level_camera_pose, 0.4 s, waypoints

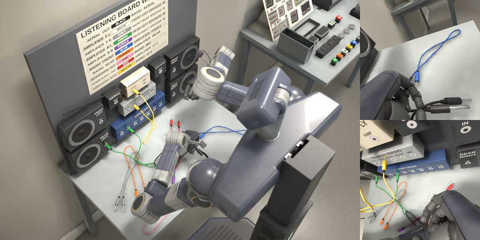R 66 1292 1115, -31 43 -85, -55 65 53, 13, tips 18 27 106, 17 66 108, 7 43 74, -10 40 66, -21 39 60. L 95 1511 1020, 16 99 -5, -33 0 -94, 0, tips 18 -36 106, 20 -51 108, 7 -44 66, -10 -42 59, -21 -41 53. Base. Camera 1571, 2 79 62, 100 -2 0
R517823529469543415445565553013t500500500i500500500m500500500r500500500l500500500 L524878505516599495467500406000t500500500i500500500m500500500r500500500l500500500 B500500500

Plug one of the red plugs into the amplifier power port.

Ri500500501r500500499 L525877503517598494467500406000t501491496i501508495m500500499r499500499
